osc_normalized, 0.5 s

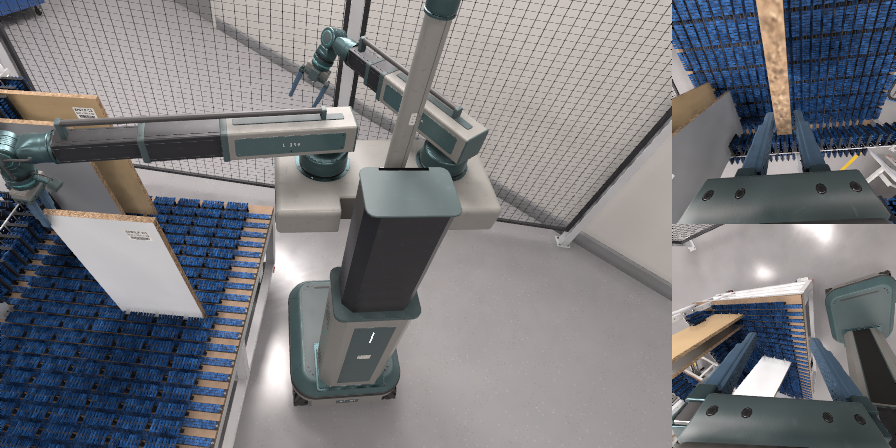R 465 202 1130, -10 38 -92, -45 -84 -30, 80. L -31 891 1109, 0 0 -100, -98 20 0, 28. Camera -801 306 2076, 60 -14 -79, -10 -99 10

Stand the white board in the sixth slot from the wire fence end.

[0.000, 0.000, 0.000, 0.000, 0.000, 0.000, -1.00, -0.010, -0.017, 0.000, 0.000, 0.000, 0.000, 1.00]
